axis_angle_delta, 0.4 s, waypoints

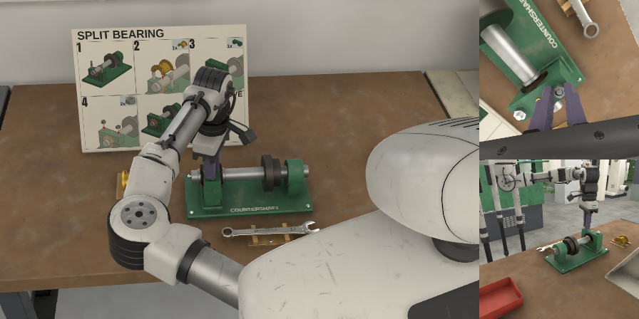R 794 12 1004, 0 0 -100, -77 64 0, 16. Camera -80 343 1908, 67 -30 -68, -39 -92 3

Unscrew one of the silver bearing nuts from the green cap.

position: 0.0 0.0 0.1; rotation: 0.00 0.00 1.00 52.1; gripper: 0.0
